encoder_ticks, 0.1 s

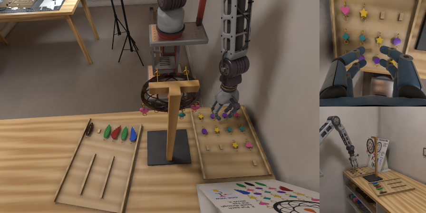R joints -20 44 109 0 13 103, 776 199 907, 22 8 -97, 13 -99 -5, 33, tips 18 -24 146, 18 24 147, -18 24 147, -18 -24 147. Torso joints 513. Base. Camera 1146 -105 1551, -56 1 -83, 6 100 -2
1823,2551,3292,2048,2193,3219,33,18,-24,146,18,24,147,-18,24,147,-18,-24,147,513,0,0,2048

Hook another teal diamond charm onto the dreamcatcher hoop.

1801,2592,3194,2048,2337,3280,33,18,-25,146,18,25,147,-18,24,147,-18,-25,147,513,0,0,2048
